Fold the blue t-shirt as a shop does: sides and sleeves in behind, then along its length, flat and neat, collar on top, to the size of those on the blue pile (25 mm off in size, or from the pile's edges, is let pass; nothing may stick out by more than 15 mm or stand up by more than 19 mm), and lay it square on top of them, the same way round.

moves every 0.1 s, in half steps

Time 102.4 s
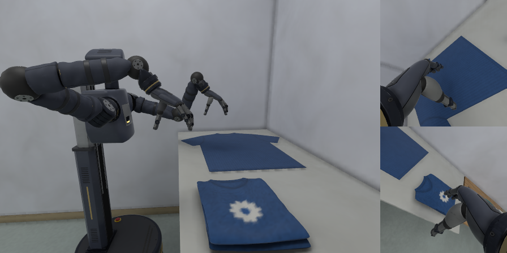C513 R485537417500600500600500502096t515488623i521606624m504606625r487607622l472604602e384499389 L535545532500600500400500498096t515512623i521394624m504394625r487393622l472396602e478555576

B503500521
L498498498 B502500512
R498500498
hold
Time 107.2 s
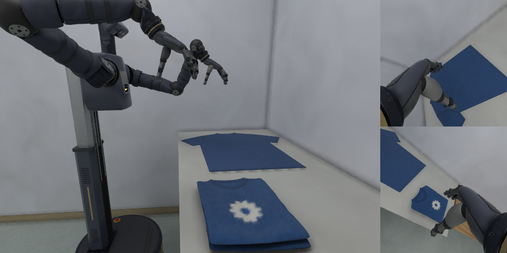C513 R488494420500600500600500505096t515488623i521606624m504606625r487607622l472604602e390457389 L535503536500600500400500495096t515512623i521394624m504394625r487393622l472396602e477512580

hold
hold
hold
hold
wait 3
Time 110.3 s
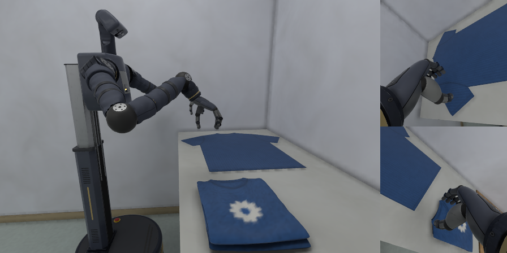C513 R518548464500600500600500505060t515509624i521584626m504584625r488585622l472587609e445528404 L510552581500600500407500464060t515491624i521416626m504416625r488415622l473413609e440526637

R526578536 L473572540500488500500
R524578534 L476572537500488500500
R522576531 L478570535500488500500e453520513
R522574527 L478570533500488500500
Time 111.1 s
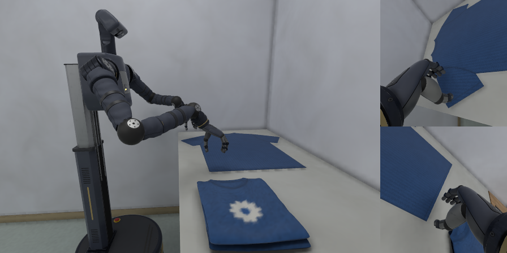C513 R528583478500600500600500506060t515509624i521584626m504584625r488585622l472587609e447542418 L499584596500600500414500448060t515491624i521416626m504416625r488415622l473413609e422532642

R511562515 L487558517500492500500
R509558513 L489554515500492500500
R509552509 L489550513500494500500
R509546509 L489544509500494500500
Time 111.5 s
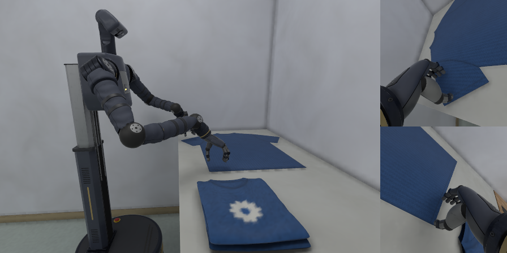C513 R531595480500600500600500506060t515509624i521584626m504584625r488585622l472587609e447547423 L497596599500600500417499444060t515491624i521416626m504416625r488415622l473413609e418535641

R506538506 L494534508
R502520502 L496518504e500500500
hold
hold
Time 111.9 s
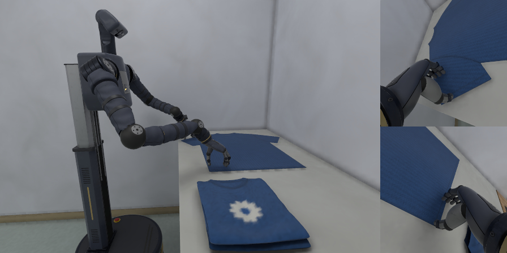C513 R531600481500600500600500506060t515509624i521584626m504584625r488585622l472587609e446548425 L496601600500600500418500442060t515491624i521416626m504416625r488415622l473413609e418536641

hold
R500506500 L500506502
R502512500 L502512502
R502516500e504498502 L502516500
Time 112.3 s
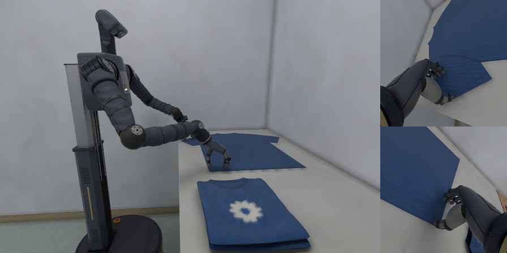C513 R531602481500600500600500506060t515509624i521584626m504584625r488585622l472587609e446549426 L496602601500600500418500442060t515491624i521416626m504416625r488415622l473413609e417537641

R502518500 L502518500
R502516500 L500518500
R502516500 L500514500
R502508500
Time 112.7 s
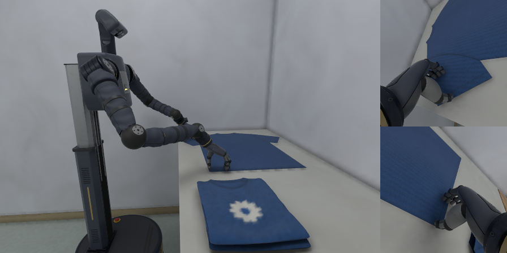C513 R532605481500600500600500506060t515509624i521584626m504584625r488585622l472587609e447549427 L496605601500600500418500442060t515491624i521416626m504416625r488415622l473413609e417538640

L500502500
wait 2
R500502500 L500502500
R500506500 L500506500
R500506500 L500506500
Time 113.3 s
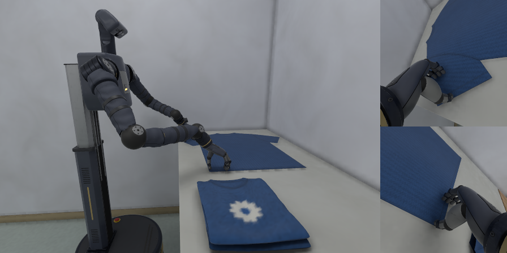C513 R532606481501600500600499506060t515509624i521584626m504584625r488585622l472587609e446549427 L496606601500600500418500442060t515491624i521416626m504416625r488415622l473413609e417538640

R500508500 L500508500
R500508500
Rm500501500
Lm500499501
hold
Rt500504500i500497500m500496501r500496500l500497500 Lt500495500i500503499m500504500r500504500l500503500
R502506500t500505500i500496500r500495500l500496500 L502506502i500504500m500505500r500505500l500504500
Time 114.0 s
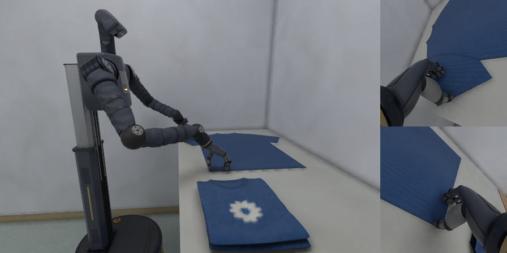C513 R532606481501600500600499506060t515509624i521584626m504584625r488584622l473586610e446549427 L496606601500600500418500442059t515491624i521417625m504416625r488416622l473414610e417538639

R504504500i500496500m500495500r500495500l500496500 L504506502t500495500i500505500m500505500r500505500l500504500
R506504500t500504500i500495500m500495500r500495500l500496500 L504506504t500495500i500505500m500505500r500505500l500504500
R506504500t500504500i500495500m500495500r500495500l500496500 L504506504i500505500m500505500r500505500l500504500
R506504500t500504500i500495500m500495500r500495500l500497500 L504506504500500500500t500496500i500505500m500505500r500505500l500503500
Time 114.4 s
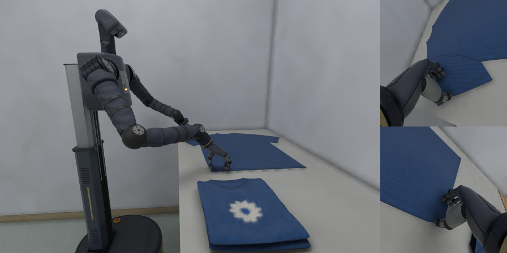C513 R533606481501600500600499506049t515515624i521578626m504578625r488577622l472580610e447549428 L497606601500600500418500442049t514486624i521422625m504423625r488423622l473420610e418538639

R506504500t500504500i500494500m500495500r500495500l500497500 L504506504t501496500i500505500m500505500r500505500l500504500
R506504500t500504500i500494500m500495500r500495500l500496500 L504506504t501495500i500505500m500504500r500505500l500504500
R506504500t500504500i500494500m500495500r500495500 L504506504i500505500m500504500r500505500l500504500
R506504500t500505500i500494500m500495500r500495500l500496500 L504506504t500495500i500505500m500504500r500505500l500504500
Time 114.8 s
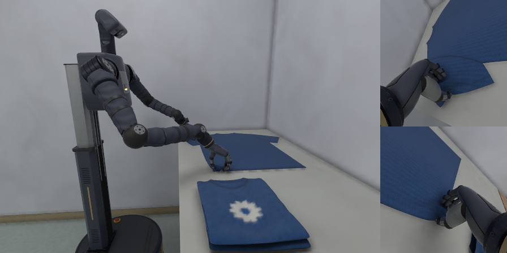C513 R535606481501600500600499506038t515519625i521572626m504572625r488571622l472576610e448549428 L498606602501600500418500442040t515482624i521428625m504428625r488429622l472425609e418538639

R506506500t500505500i500494500m500495500r500495500l500496500 L504506504t500495500i500505500m500504500r500505500l500504500
R506506500t500505500i500493500m500495500r500495500l500496500 L504506504t500495500i500505500m500504500r500505500l500504500
R504504500t500505500i500493500m500496501r500495500l500496500 L504506504t500495500i500505500m500504500r500505500l500504500
R504506500t500505500i500493500m500496501r500495500l500495500 L506506504t500495500i500505500m500504500r500505500l500505500
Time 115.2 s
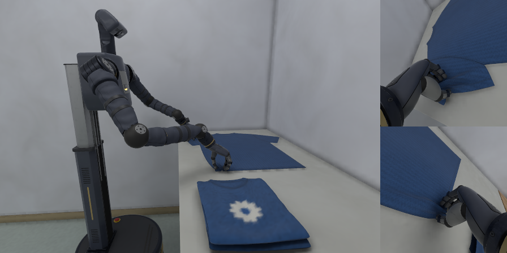C513 R536606481501600500600499506028t516524625i521566626m504567625r488565622l472571610e449548429 L499606603501600500418500442031t515478624i521433625m504432625r488435622l472429610e418538639

R506506500t499505500i500493499m500495500r500495500l500495500 Lt500495500i500505500m500504500r500505500l500505500
R506506500t499506500i500492500m500494500r500495500l500494500 L504506502t501495500i500505500m500504500r500505500l500506500
R506506500t500506500i500493500m500494500r500495500l500494500 L504506504t501495500i500505500m500504501r500505500l500506500
R504506500t500506500i500493500m500495500r500494500l500494500 L504506504t501495500i500505500m500504501r500505500l500506500
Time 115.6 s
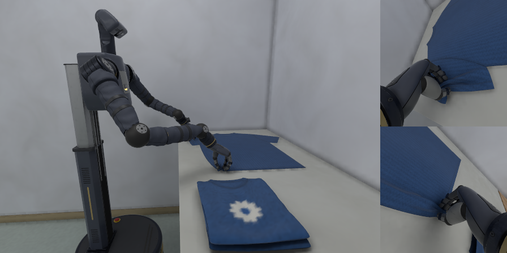C513 R538606482501600500600499506012t515531625i521557626m504559626r488558622l472563610e450548430 L500606604501600500418500442019t515473624i521439626m504438625r488442622l472437610e419538639

R504506500t500506500i500492499m500494500r500494500l500494500 L504506504t500494500i500506500m500505500r500505500l500506500
R504506500t500507500i500492498m500495500r500494500l500494500 L504506504t500494500i500506500m500505500r500505500l500506500
R506506500t500507499i500493498m500494500r500494500l501494500 L504506504t500494500i500506500m500505500r500505500l500506500
Rt500504498m500494499r500494500l501494500 Lt500494500i500507499m500505500r500506500l501506500
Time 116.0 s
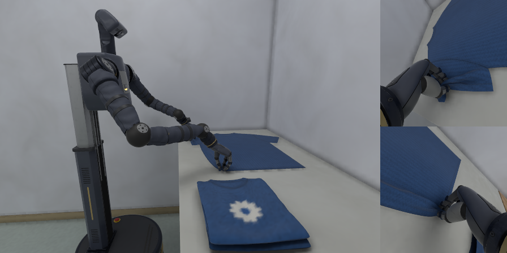C513 R538605482501600500600499506005t515533626i521551626m504554626r488551622l472557610e450548430 L501606604501600500418501442009t515468625i521445626m504444626r488448622l472444610e419538639

Rt500504498m500494499l500494499 Lt500493500i500507499m500506500l501506500
Rt500513497i499494498m500498499l500495499 Lt500496499i500507498m500506499
Rt502528491i498487495m500495497 L500508500m500507499
Rt504540482i497481491m501492495 Lt501486496i500506498m500503498
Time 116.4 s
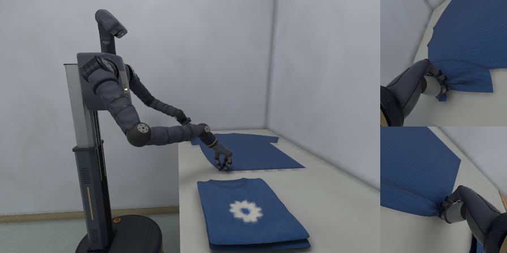C513 R539606482501600500600499506002t515534626i521550626m504551626r488547622l472549609e451548431 L502606604501600500418501442003t514468626i521451625m504449626r488453622l473451610e419538639

Rt505543478i497478489m501489494 Lt503471490i499512495m501506496
Lt505459481i498519491m501509494
Lt505457478i496521489m501511494
hold
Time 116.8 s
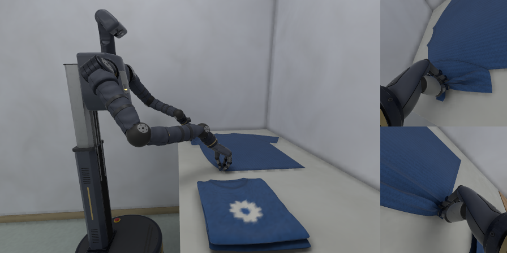C513 R539606482501600500600499506000t516536625i522551626m503551626r488546622l472549609e451548431 L502606604501600500418500442000t515464625i521449626m505449625r488453622l473451610e419538639

Li497522489
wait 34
R498496500 L498498502
R494488500 L494488502
R490484499 L490484499
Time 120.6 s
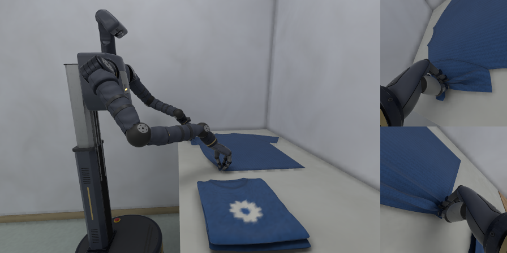C513 R538604482500600500600500506000t516536625i522551626m503551626r488546622l472549609e450548430 L501605604500600500418500442000t515464625i522449626m506448626r488453622l473451610e419537640

R484484499 L484482499
R480488497 L478488499
R476492497 L476492499
R472496498 L472496498
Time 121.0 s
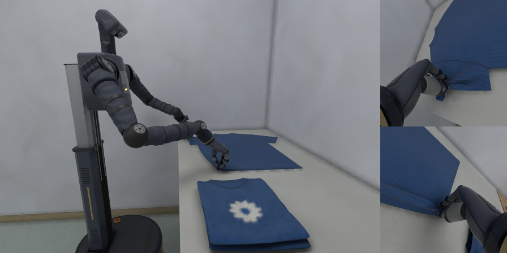C513 R534602481500600500600500506000t516536625i522551626m503551626r488546622l472549609e448548427 L497602604500600500418500442000t515464625i522449626m506448626r488453622l473451610e416536642

R470496498 L470498498
R466498496 L466498498e487488511
R466498498 L466498498e487486513
R470500498 L470500496
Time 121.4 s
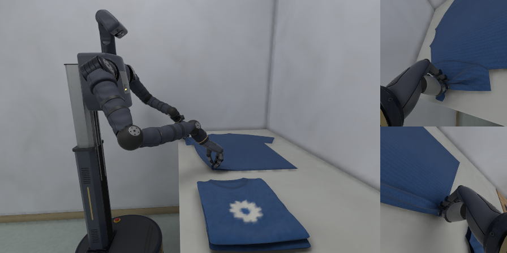C513 R527601481501600500600499506000t516538625i522551626m503550625r488546622l472549609e444549423 L490601604500600500418500442000t515464625i522449626m506448626r488453622l473451610e413533644

R476500499 L474500498
R486500499 L486500499
R494500500
hold
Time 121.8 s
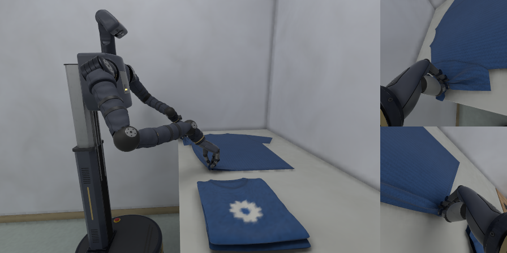C513 R524601481501600500600499506000t516538625i522551626m503550625r488546622l472549609e441549422 L487601604500600500418500442000t515464625i522449626m506448626r488453622l473451610e411532645

hold
L498500500
hold
hold
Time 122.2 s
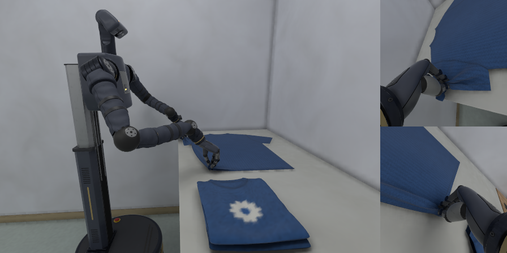C513 R524601481500600500600500506000t516538625i522551626m503550625r488546622l472549609e441549422 L487601604500600500418500442000t515464625i522449626m506448626r488453622l473451610e411532645

L500500500e487516491
Le473534482
Le467542476
Le466544470
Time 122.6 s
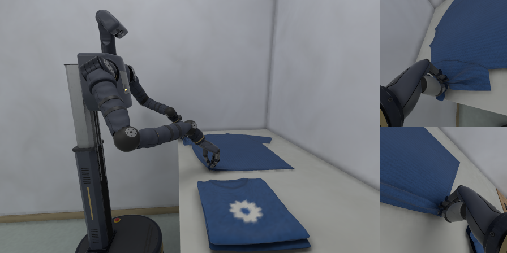C513 R524601481500600500600500506000t516538625i522551626m503550625r488546622l472549609e441549422 L487601604500600500418500442000t515464625i522449626m506448626r488453622l473451610e406538642

Le464546466
Le464548460
Le465548454
Le465548448
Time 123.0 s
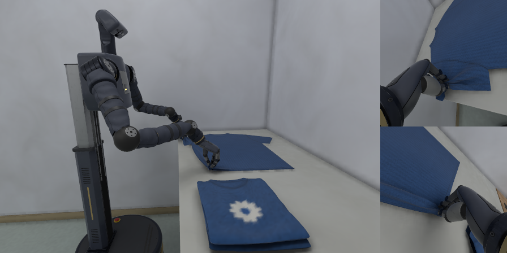C513 R524601481500600500600500506000t516538625i522551626m503550625r488546622l472549609e441549422 L487601604500600500418500442000t515464625i522449626m506448626r488453622l473451610e398548634

Le467548444
Le479536457
hold
hold
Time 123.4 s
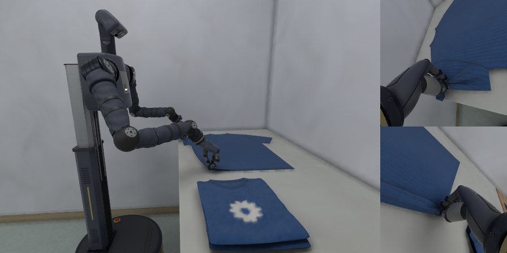C513 R524601481500600500600500506000t516538625i522551626m503550625r488546622l472549609e441549422 L487601603500600500418500442000t515464625i522449626m506448626r488453622l473451610e394555626

R490502499 L490500499
R478504499e491496487 L478500499500502500500
R468506496t505540479i496476488m502489495 L468500498500504500500
R462508498 L462498498500506500500
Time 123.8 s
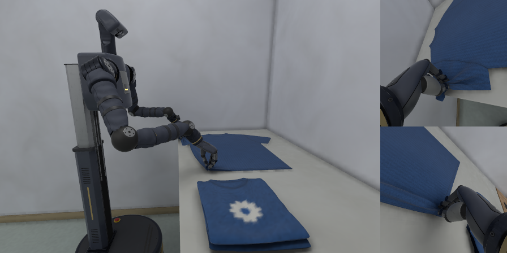C513 R520602480501600500600499506000t516538625i522551626m503550625r488546622l472549609e439549420 L483602603500600500418500443000t515464625i522449626m506448626r488453622l473451610e390553627

R460510498 L460500498500506500500
R462508498t505541478 L462500498500506500500
R468508498i496475488m502490494 L468500498500506500500
R474506498 L476500497
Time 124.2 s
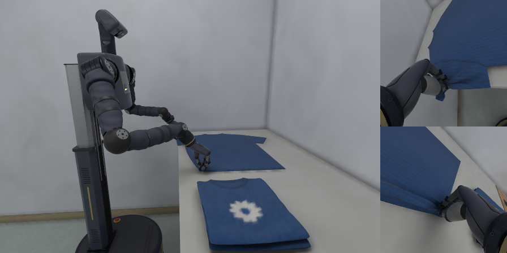C513 R512604480501600500600499506000t516538625i522552626m502549625r488546622l472549609e434550417 L475601603500600500415500447000t515464625i522449626m506448626r488453622l473451610e383550630

R486504497m503490494 L486500499
R494502500 L494500500
hold
hold
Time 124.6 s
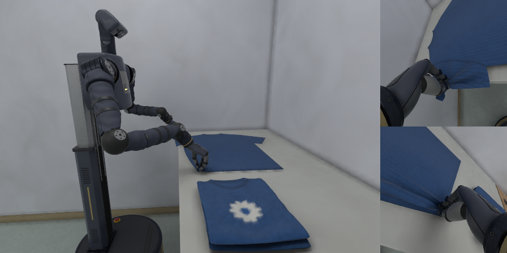C513 R510604480500600500600500506000t515538625i522552626m502548625r488546622l472549609e433550416 L473601603500600500415500447000t515464625i522449626m506448626r488453622l473451610e381549631

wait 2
Rt504533484i497483492m502495496r499505500l499504501
Rt501510495i499499498m502508499r500510500l498513502
Rt499489499i499514499m501518500r499519500l500521501
Rt499484500i497516499m501517500r500520501
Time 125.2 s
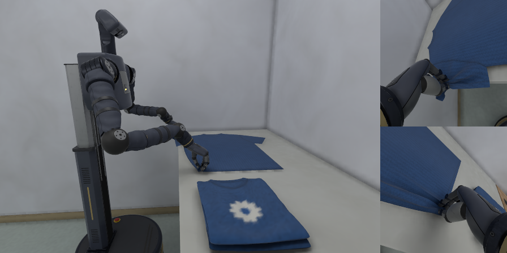C513 R510604480500600500600500506000t516540624i523555626m503554624r487554622l471558610e433550416 L473601603500600500415500447000t515464625i522449626m506448626r488453622l473451610e381549631

Rt500482501i498516499m501515501r500512500l501507499
Rt500492501i499507500m501506501r501505499l501504499
Rt500498500
Rt500501500i500499500m500499500
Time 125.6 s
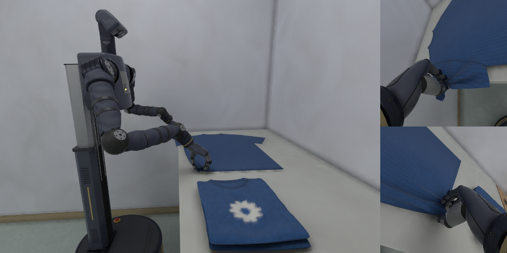C513 R510604480500600500600500506033t515523625i521571625m504570626r488570621l472571609e433550416 L473601603500600500415500447000t515464625i522449626m506448626r488453622l473451610e381549631

Ri500499500
hold
R496496500
R492490500
R486486497
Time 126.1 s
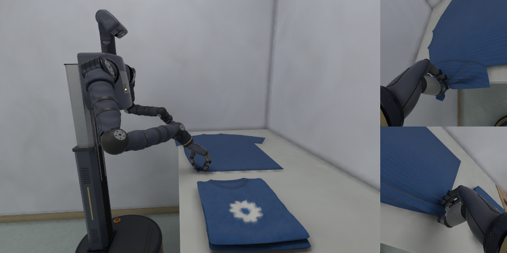C513 R509603480500600500600500506031t515524624i521570625m504570625r488570621l473572609e433549416 L473601603500600500415500447000t515464625i522449626m506448626r488453622l473451610e381549631

R482484499
R480484499
R478484499
R476484499
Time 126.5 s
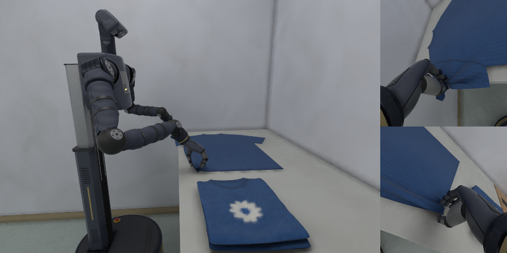C513 R505600480501600500600499506031t515524624i521570625m504570625r488570621l473572609e431549413 L473601603500600500415500447000t515464625i522449626m506448626r488453622l473451610e381549631

R476486499
R480490499
R484492499
R490496499
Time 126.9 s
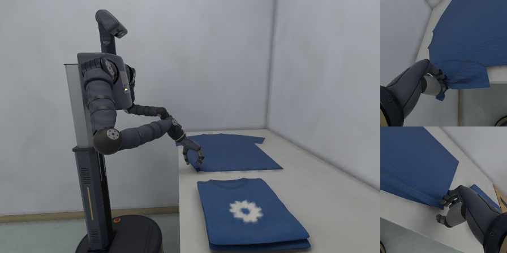C513 R501597479500600500600500506031t515524624i521570625m504570625r488570621l473572609e428548412 L473601603500600500415500447000t515464625i522449626m506448626r488453622l473451610e381549631

R496498500
hold
hold
R505500514t500493500i500507500m500507500r500507500l500507500
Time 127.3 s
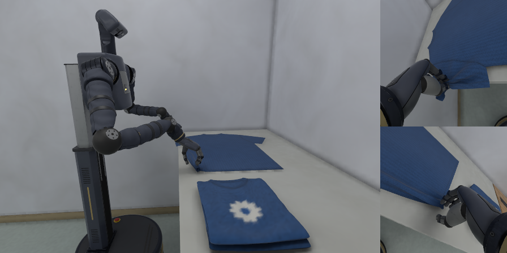C513 R500597479500600500600500506032t515524624i521570625m504570625r488570621l473572609e428548411 L473601603500600500415500447000t515464625i522449626m506448626r488453622l473451610e381549631

R508500529t500489500i500511500m500511500r500511500l500509500
R512500537t500491500l500508500
R514500541l500505500
R513502543e528514536
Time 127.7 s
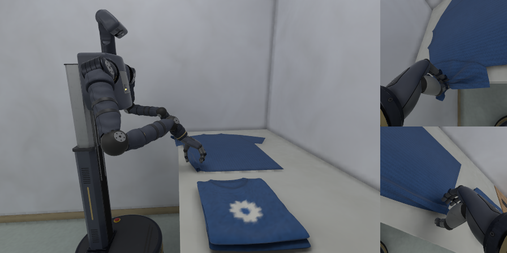C513 R503597488500600500600500506052t515514625i521580625m504581625r488580621l472583609e432551418 L473601603500600500415500447000t515464625i522449626m506448626r488453622l473451610e381549631

R513502543
R514502539
R512504537
R510508531
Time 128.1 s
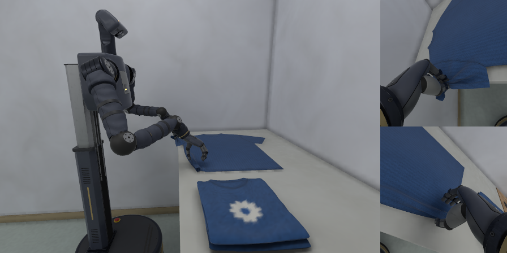C513 R506598496500600500600500506052t515513625i521580625m504581625r488581621l472583609e437554425 L473601603500600500415500447000t515464625i522449626m506448626r488453622l473451610e381549631

R506512526
R505522520
R505532516
R506532508
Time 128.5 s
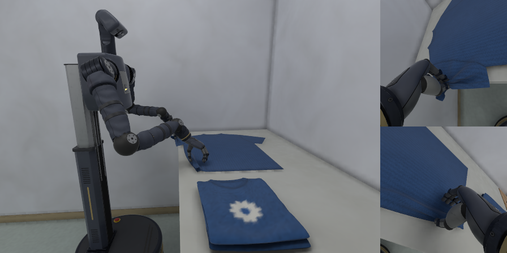C513 R507604500500600500600500506052t515513625i521580625m504581625r488581621l472583609e438556430 L473601603500600500415500447000t515464625i522449626m506448626r488453622l473451610e381549631

R508524502
R506514498
R502504500
hold
hold
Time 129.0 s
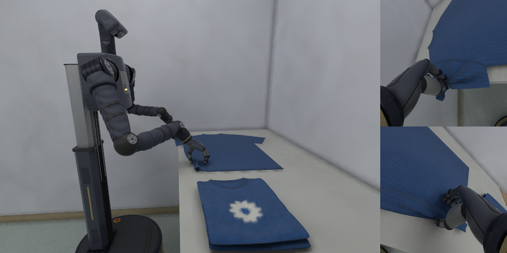C513 R508606500501600500600499506052t515513625i521580625m504580625r488581621l472583609e437557431 L473601603500600500415500447000t515464625i522449626m506448626r488453622l473451610e381549631

R498504500t500496500i500505500m500505500r500504500l500504500
R494504500t500487500i500515500m500516500r500513500l500510498
R492504500t500480500i500526499m500527499r500520500l500514496
R494504498i500522498m500526499l500511496
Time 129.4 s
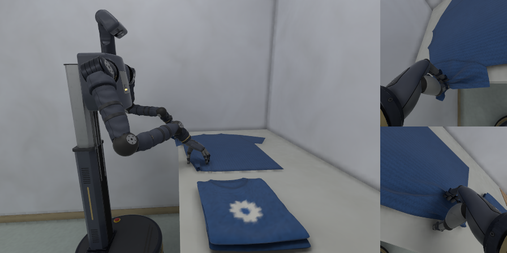C513 R507606501501600500600499506090t515497625i521602625m504601625r488598622l472596607e437557431 L473601603500600500415500447000t515464625i522449626m506448626r488453622l473451610e381549631

R494504498i500514496m500518498r500508500l500507497
R494502498i500503499l500503498
R494500498t500499500i500496502m500502500
R494500498i500494502m500499501
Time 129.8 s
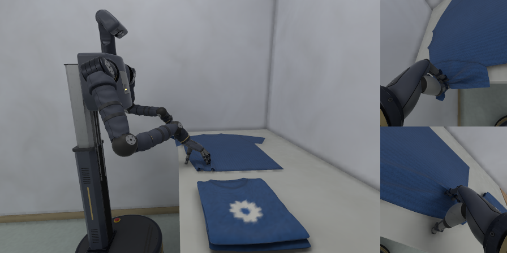C513 R506606500501600500600499506096t515492624i521606624m504612624r488602622l473598606e436557431 L473601603500600500415500447000t515464625i522449626m506448626r488453622l473451610e381549631

R494500500i500494502m500496501
R494500500i500496501m500494501
R494502500i500496501m500494501
R492502500m500494501
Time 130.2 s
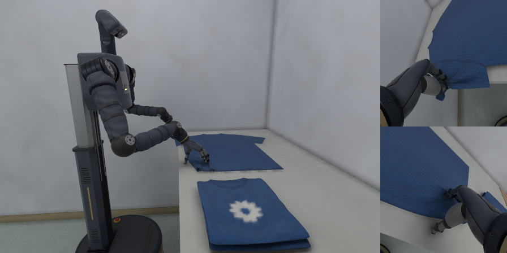C513 R505606500501600500600499506096t515492624i521601625m504606625r488602622l473598606e435558430 L473601603500600500415500447000t515464625i522449626m506448626r488453622l473451610e381549631

R492502500m500494501
R492502500
R494502500i501499500m500495500
R494502500
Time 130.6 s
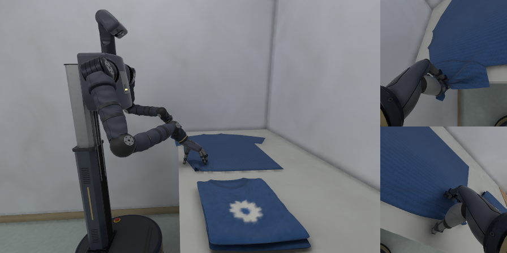C513 R503606500501600500600499506094t515492624i521600626m504602625r488602622l473598606e434558430 L473601603500600500415500447000t515464625i522449626m506448626r488453622l473451610e381549631

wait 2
Rm499498501
hold
Rt500501500
R498492500
R498482500i499500501
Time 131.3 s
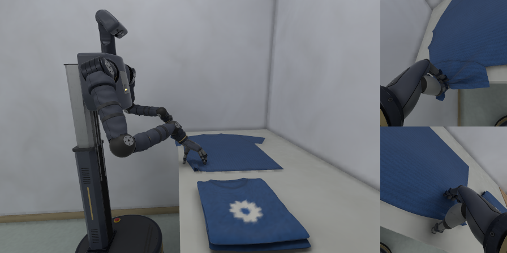C513 R503605500501600500600499506092t515493624i522600625m504600625r488602622l473598606e434558429 L473601603500600500415500447000t515464625i522449626m506448626r488453622l473451610e381549631

R498474500
R498470500m501501500e512490495
R498472498i500501500m501502500
R496476494i500501500
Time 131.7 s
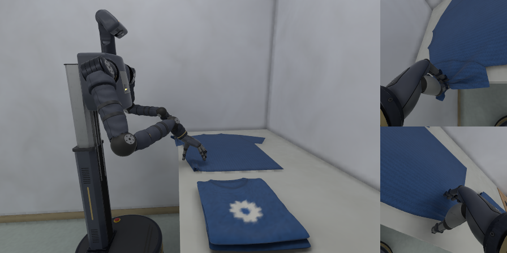C513 R502600500501600500600499506092t515493624i521600626m504600626r488602622l473598606e436556428 L473601603500600500415500447000t515464625i522449626m506448626r488453622l473451610e381549631

R495480488
R495480480
R494482472
R494486464
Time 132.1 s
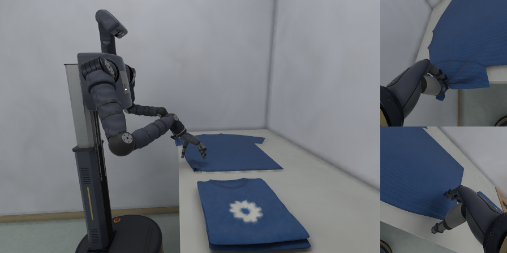C513 R501595496500600500600500506093t515493624i521601626m504601626r488602622l473598606e435554424 L473601603500600500415500447000t515464625i522449626m506448626r488453622l473451610e381549631

R494488460
R495488456
R493492453
R495494454
